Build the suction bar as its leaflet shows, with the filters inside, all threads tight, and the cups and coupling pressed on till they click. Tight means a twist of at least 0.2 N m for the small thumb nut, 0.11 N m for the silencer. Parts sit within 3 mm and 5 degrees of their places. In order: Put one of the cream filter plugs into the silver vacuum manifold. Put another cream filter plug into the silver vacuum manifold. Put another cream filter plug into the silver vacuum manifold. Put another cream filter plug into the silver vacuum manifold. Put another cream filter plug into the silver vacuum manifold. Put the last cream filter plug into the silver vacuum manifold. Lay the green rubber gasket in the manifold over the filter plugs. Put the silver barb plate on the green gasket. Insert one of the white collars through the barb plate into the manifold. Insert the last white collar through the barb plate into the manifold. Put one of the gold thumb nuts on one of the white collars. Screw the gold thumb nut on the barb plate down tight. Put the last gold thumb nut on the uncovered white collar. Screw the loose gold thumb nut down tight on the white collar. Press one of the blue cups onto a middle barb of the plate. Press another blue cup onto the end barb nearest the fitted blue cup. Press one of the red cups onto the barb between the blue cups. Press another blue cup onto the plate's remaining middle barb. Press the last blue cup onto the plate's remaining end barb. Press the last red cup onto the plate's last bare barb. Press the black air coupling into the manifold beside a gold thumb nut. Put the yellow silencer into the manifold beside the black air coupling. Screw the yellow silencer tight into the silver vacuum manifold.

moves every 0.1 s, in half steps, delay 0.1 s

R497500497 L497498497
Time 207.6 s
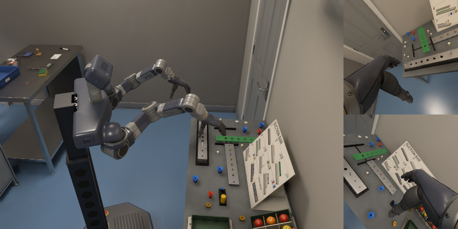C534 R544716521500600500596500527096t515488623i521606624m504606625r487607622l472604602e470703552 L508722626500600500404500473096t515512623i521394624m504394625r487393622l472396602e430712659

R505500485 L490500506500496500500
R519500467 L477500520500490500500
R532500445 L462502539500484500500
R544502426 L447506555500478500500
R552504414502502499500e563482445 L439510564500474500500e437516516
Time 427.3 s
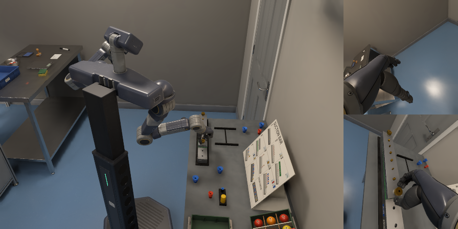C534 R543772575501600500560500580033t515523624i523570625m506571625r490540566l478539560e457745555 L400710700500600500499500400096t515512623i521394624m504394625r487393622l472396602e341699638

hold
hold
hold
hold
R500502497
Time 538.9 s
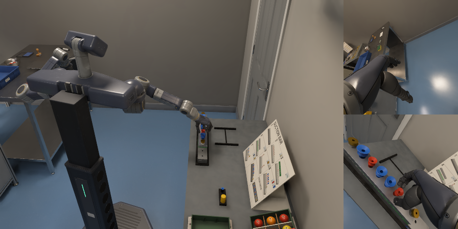C534 R545771598502600501597498522037t514520625i524572625m506572625r490541562l478541555e449694609 L324710674500600500525500403096t515512623i521394624m504394625r487393622l472396602e284699599

R500484494r500500502
R501468489r500500502l501499503
R503464479r500500502
R507466465r500500502e511482504
R511470440500502500500e527492500
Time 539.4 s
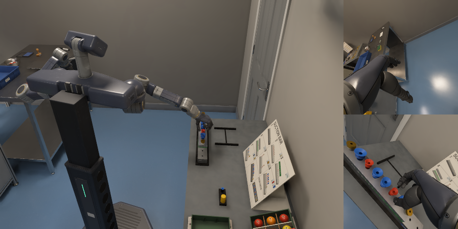C534 R545763594502600500597497522036t515521625i524572625m506572625r490541565l479539559e450690609 L324710674501600500525500403096t515512623i521394624m504394625r487393622l472396602e284699599

R512480417501504502500r500499501e537510497
R516494403501504502500e549526492
R517504398498504501500e562528486
R518508396498504501500
R517510398500504500500
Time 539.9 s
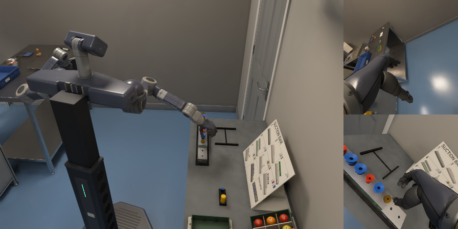C534 R549762569501600500598499519036t515521625i524572625m506572625r490540566l479539559e465696607 L324710674501600500525500403096t515512623i521394624m504394625r487393622l472396602e284699599

R515512396500504500500e571536469
R515514396500504500500e576530462
R517514398500504500500e575530455
R517514398500504500500e573530449
R517514398500504500500e573526444
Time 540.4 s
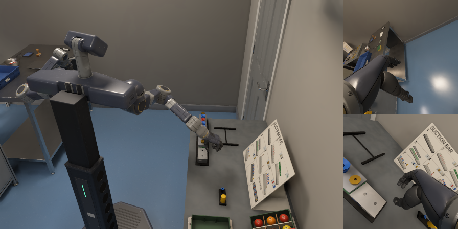C534 R554765541501600500599499515036t515521625i524572625m506572625r490540566l479539559e485705595 L324710674500600500525500403096t515512623i521394624m504394625r487393622l472396602e284699599

R514516397500506500500e568524438
R515518399e564522433
R515520399500504500500
R515522399500504500500
R515522399500504500500e548516421
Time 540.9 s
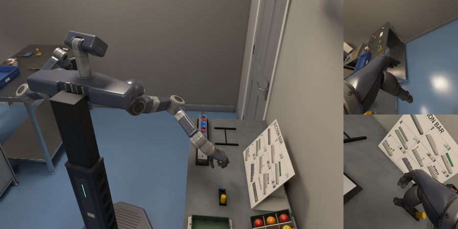C534 R558770513501600500599499511036t515521625i524572625m506572625r490540566l479539559e503712575 L324710674501600500525500403096t515512623i521394624m504394625r487393622l472396602e284699599

R513524403500504500500e543510422
R513526412500504500500e533510426
R509528431e521510442
R506528455499502498500
R503516479499502498500
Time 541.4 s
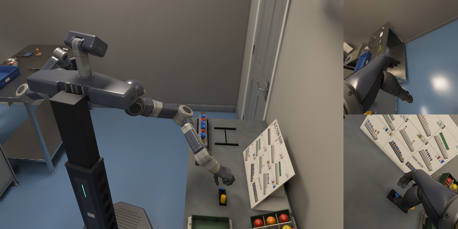C534 R561778492500600500600500508036t515521625i523572625m506572625r490540566l479539559e511715557 L325710673500600500525500403096t515512623i521394624m504394625r487393622l472396602e284699599

R500504494
hold
hold
hold
hold
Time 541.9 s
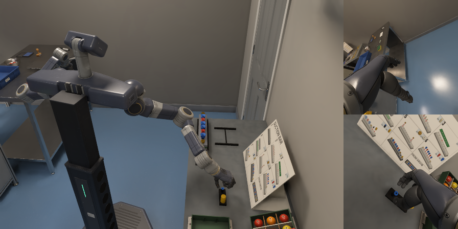C534 R561779492501600500600499508036t515521625i523572625m506572625r490540566l479539559e511715556 L325710674500600500525500403096t515512623i521394624m504394625r487393622l472396602e284699599

R497512497t500503500i500499500m500499500
R495526497t500507499i500497500m500497500r500500498l500500499
R496526498t500504500i500497500r501500500l500500501
R499520498t500503500r501500500l501500500
R499510498t500505499i500497499m500497499r500500498l501501499
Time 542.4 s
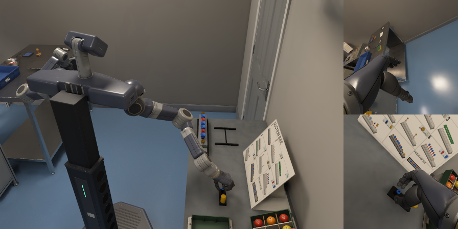C534 R561784492501600500600499508029t515526625i523569625m506569625r491540566l479539559e510718556 L325710674500600500525500403096t515512623i521394624m504394625r487393622l472396602e284699599

Rt500502500i500499500m500499500r499500500l501500500
Rt500505499i500497500m500497500r499500499l500500499
Rt500497500i500499500m500499500r500500502l500500501
R499500498t500502500i500497500m500497500l500500501
Rt500502500i500496500m500496500
Rm500496500
